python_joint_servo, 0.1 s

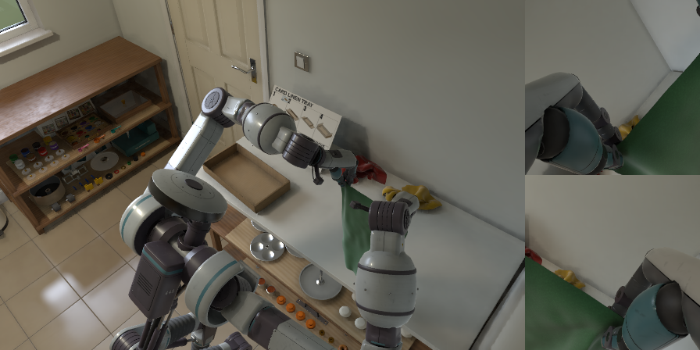R joints 151 88 -66 114 94 -90 26, 549 -487 1270, 19 5 -98, 98 4 19, 0, tips 19 47 154, 31 61 154, 6 61 154. L joints 158 6 -76 101 77 -92 74, 578 -266 1270, 21 -1 -98, -91 36 -20, 0, tips 21 -53 154, 31 -66 156, 5 -61 155. Torso joints 305. Base. Camera -260 -816 2293, 47 53 -71, 71 -70 -6
right.servo_j([2.635, 1.536, -1.148, 1.997, 1.637, -1.579, 0.457])
right.gripper.move(0.000)
right.move_thumb(0.019, 0.047, 0.154)
right.move_index(0.031, 0.061, 0.154)
right.move_middle(0.006, 0.061, 0.154)
left.servo_j([2.750, 0.106, -1.325, 1.762, 1.348, -1.597, 1.298])
left.gripper.move(0.000)
left.move_thumb(0.021, -0.053, 0.154)
left.move_index(0.031, -0.066, 0.156)
left.move_middle(0.005, -0.061, 0.155)
torso.move(0.305)
base.move(0.000, 0.000, 0.000)

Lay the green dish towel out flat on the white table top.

right.servo_j([2.617, 1.559, -1.141, 1.955, 1.659, -1.553, 0.327])
right.move_thumb(0.023, 0.067, 0.147)
right.move_index(0.029, 0.049, 0.149)
right.move_middle(0.007, 0.056, 0.152)
left.servo_j([2.775, 0.043, -1.333, 1.730, 1.346, -1.641, 1.364])
left.move_thumb(0.023, -0.072, 0.146)
left.move_index(0.029, -0.050, 0.150)
left.move_middle(0.006, -0.054, 0.151)
